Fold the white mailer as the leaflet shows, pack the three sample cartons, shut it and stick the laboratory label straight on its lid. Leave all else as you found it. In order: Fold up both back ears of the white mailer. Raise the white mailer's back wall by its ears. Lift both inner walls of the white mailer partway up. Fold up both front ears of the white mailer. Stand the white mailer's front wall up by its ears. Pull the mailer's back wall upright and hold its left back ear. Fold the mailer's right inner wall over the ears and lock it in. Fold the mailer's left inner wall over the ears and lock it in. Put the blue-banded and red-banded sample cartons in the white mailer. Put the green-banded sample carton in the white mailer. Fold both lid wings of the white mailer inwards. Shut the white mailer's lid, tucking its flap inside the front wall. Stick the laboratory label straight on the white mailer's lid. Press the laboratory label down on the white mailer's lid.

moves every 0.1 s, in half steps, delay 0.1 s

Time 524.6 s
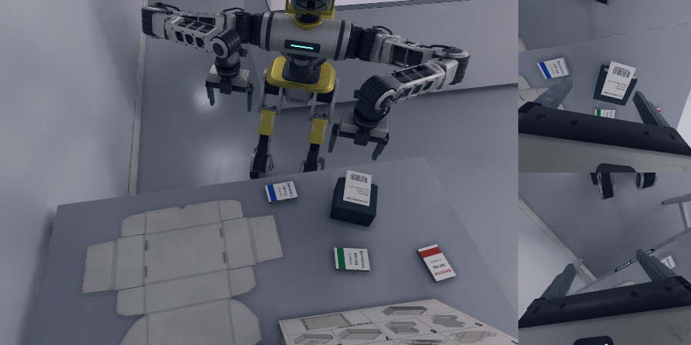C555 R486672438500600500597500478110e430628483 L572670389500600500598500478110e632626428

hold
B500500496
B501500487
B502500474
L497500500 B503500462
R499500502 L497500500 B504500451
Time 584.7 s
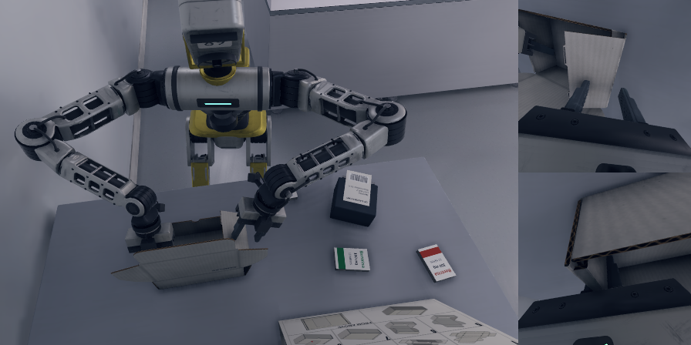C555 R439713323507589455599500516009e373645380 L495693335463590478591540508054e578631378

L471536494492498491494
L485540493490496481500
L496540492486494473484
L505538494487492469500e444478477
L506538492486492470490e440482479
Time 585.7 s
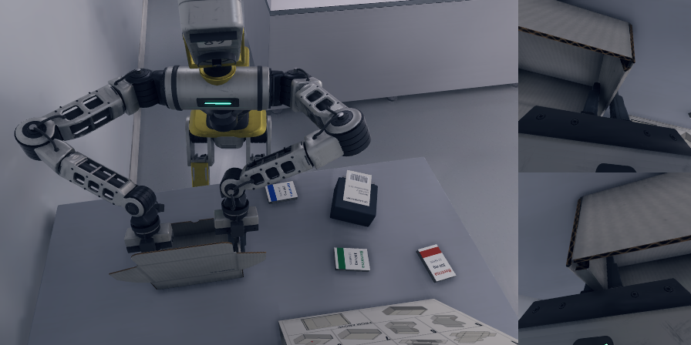C555 R438713323506589454599500515010e373645380 L493708332505588454599502515015e552626368

L504520498501498498486
hold
hold
hold
L501526498501498498497
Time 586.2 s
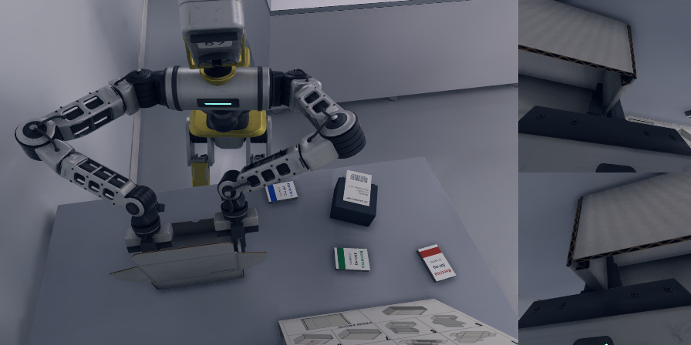C555 R438713323507589455599500515010e373645380 L494709331507588453599500515009e552626367

L501536498
L501544498503498500500
L501550498504498501507
L501550498
L501548498502498501507
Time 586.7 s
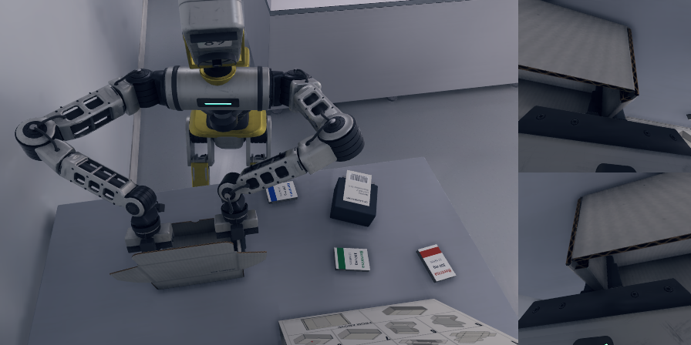C555 R438713323506589454599500515010e373645380 L494713331507589454599500516010e552629366

L503544497498500499507
L503540497
L503520497496500499500
L503504497
L502498494e494492501
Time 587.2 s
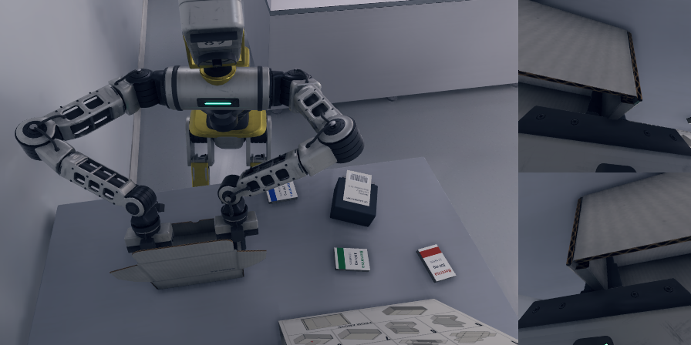C555 R438713323507589454599500515010e373645380 L494714332507589456599500516010e552629366

L502498494
L501498496
hold
hold
R503504500500498500519 L501500496497500500518
hold
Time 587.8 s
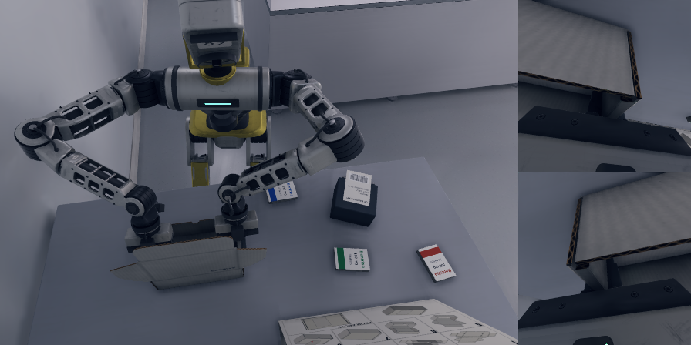C555 R438713323507589454599500515009e373645380 L494713332507589454599500516010e552628367

hold
hold
R496486507 L499484507
R494452523498502499500 L498450522
R491424534498504499500 L499424533500502500500
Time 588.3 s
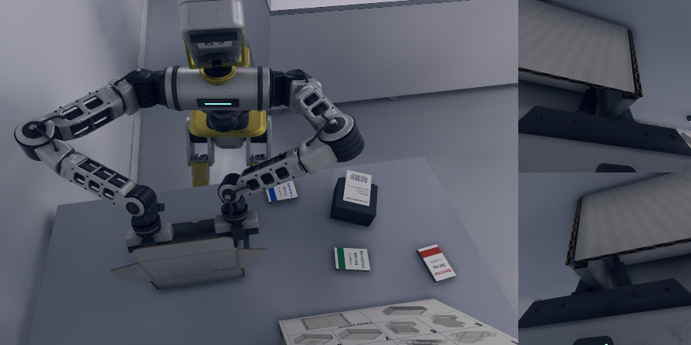C555 R438711324507589454599500516028e371643382 L494710332507588454599500516028e553625368

R491420539501504498500 L505416532e524448530
R498424547504510495505e484462529 L527424517503502505504e551458539
R505426561512522489500 L561438498507500511500
R514430571517532483507 L587448486509500515504
R523436576518538481500 L592452480509500518500
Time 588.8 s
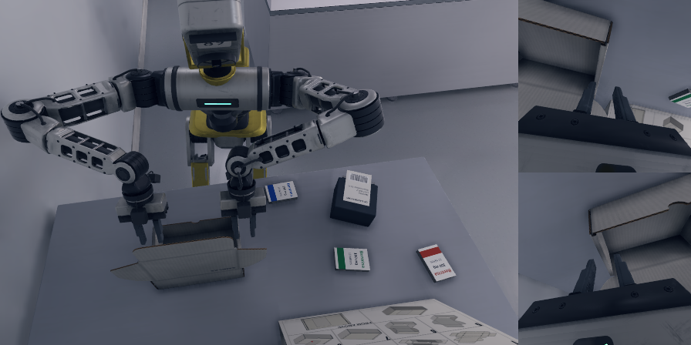C555 R438688340508591459600491499041e367634389 L505689336500590457599507514035e572618380

R539448576521542481508 L593456478510498516504
R560464572522544482500e537458476 L594460477510498513500e579524565
R576486562524546483506e559458460 L598470475508498509504e561524558
R589504552521544487500e576466446 L602480473507498504500e549526548
R594516543522542489507e587474442 L604494474508498496504e536524535
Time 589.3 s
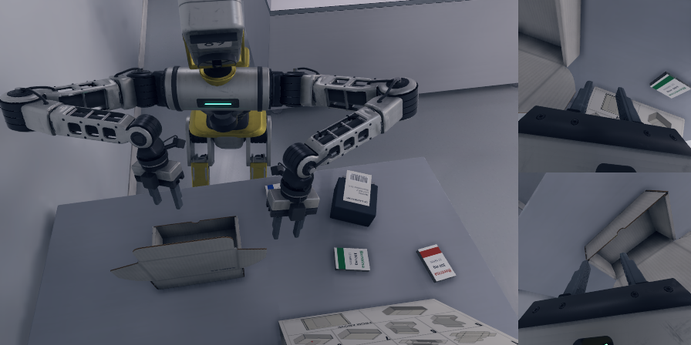C555 R455680358508596473588480457055e379624381 L532679330490593465597517517043e592625397

R595520542522540489500e590482447 L602508473506498489500e524520525
R595522542520540488506e591490456 L602518473504498485504e516518516
R595522539519540490500 L602520473504498483500e512518510
R595522539519540490506 L602522473504498483504e508512506
R595522539519540490500 L601524472504498483500
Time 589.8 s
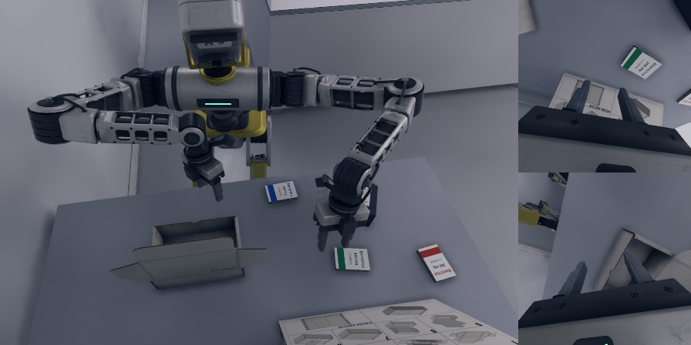C555 R479685368509599487566484427074e405621370 L558682324500595469598506519055e597630401

R595520539520540488507 L601522472504498483504
R595520539520540488500 L604522474504498483500
R595522539519540490506 L603520481504498485506
R593526538519540490500 L603518491505498491500
R578538531515532491500 L604516505504496495507
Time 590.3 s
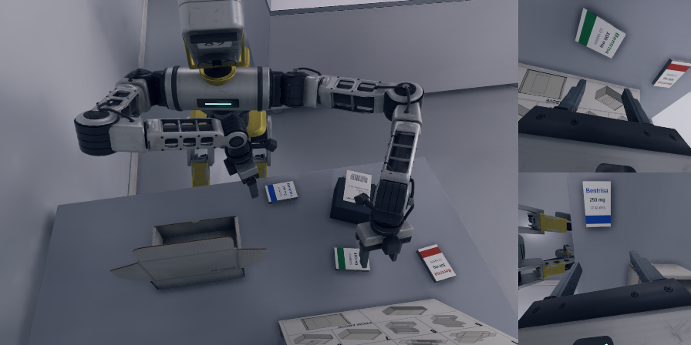C555 R505691379516599501532495405087e429625366 L586688318514595474598491520065e598635402

R555558522508520494500 L604514518504496501500
R532554511504510495500 L602510530503496505507
R513528503 L600510536504496508500
L598510539504496511507
L598510539504494511500
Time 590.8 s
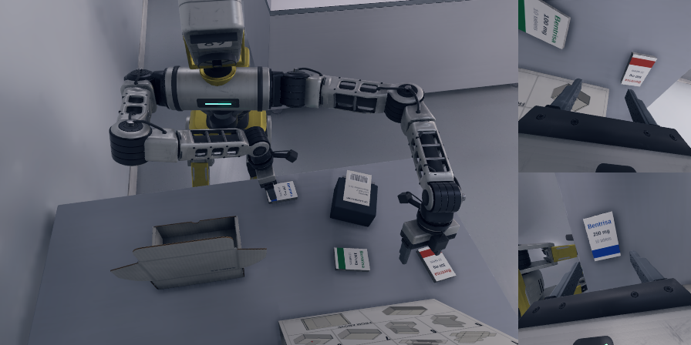C555 R516702384520598505519501402087e437630365 L614692325511597478597495523086e603640409

L582526529502496507500
R498500499 L555552512501498506500
L531552500500498503500
L513528497
L501508498500500500503
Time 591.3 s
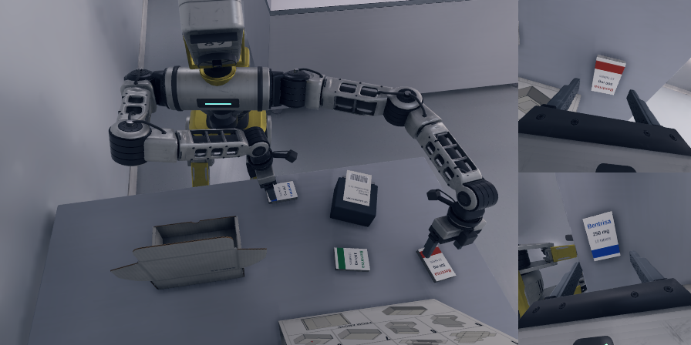C555 R516702383521598504519501402087e436630365 L631701329505598480597500526086e603644408

L500502500
R500500500
hold
L500498500500500500503
hold
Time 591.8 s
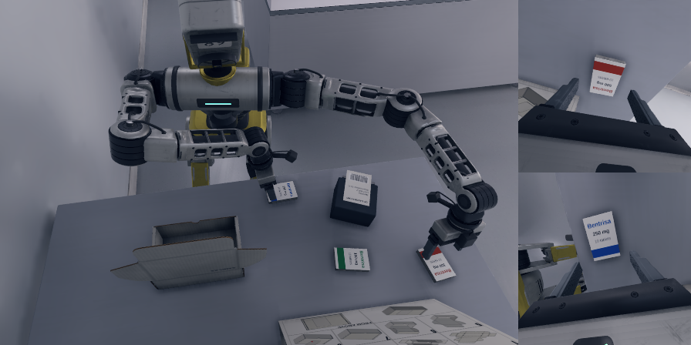C555 R516702383521598504519500402087e436630365 L631702329505598480597500526089e603644408

hold
hold
R506526499e513504500 L502526494501498498497e494500492
R512550502499500502497 L506550489e491506482
R513558503 L505558488498498499497e494512482
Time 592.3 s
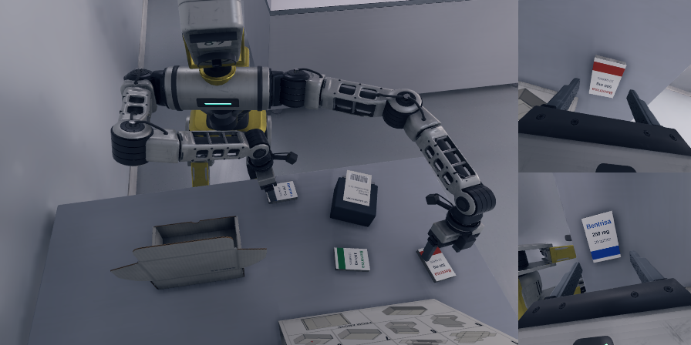C555 R517707384520598504519500402084e439631365 L631707328506598480596500526086e602645406

R510550503 L503550490
R506534502 L502534494
R504520498 L501518496500500500500
L501508498
R500502500
